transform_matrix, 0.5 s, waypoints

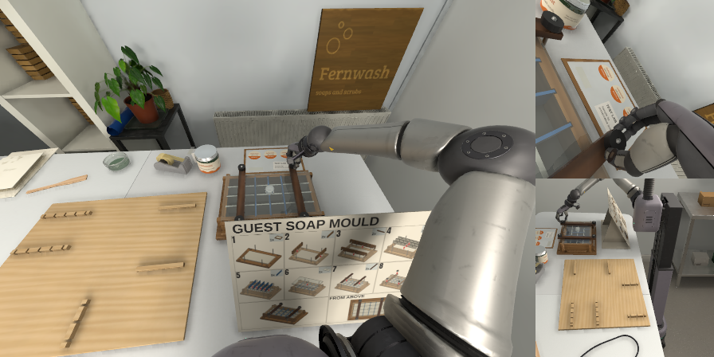R 595 -150 101, 0 0 -100, 97 26 0, 19, tips 12 23 104, 20 55 105, 4 54 104, -8 34 52. Base. Head -6 49. Camera 129 -10 563, 66 -6 -75, -10 -100 0
matrix: -0.256 0.967 0.001 0.595 0.967 0.256 0.002 -0.150 0.001 0.002 -1.000 0.101; gripper: 0.019; thumb: 0.012 0.023 0.104; index: 0.020 0.055 0.105; middle: 0.004 0.054 0.104; ring: -0.008 0.034 0.052
base: 0.000 0.000 0.000
head: -0.098 0.850

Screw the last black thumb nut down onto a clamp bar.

matrix: 0.130 0.991 -0.002 0.594 0.991 -0.130 -0.004 -0.149 -0.004 -0.001 -1.000 0.101; gripper: 0.004; thumb: 0.015 0.042 0.097; index: 0.018 0.043 0.102; middle: 0.004 0.046 0.101; ring: -0.008 0.034 0.049
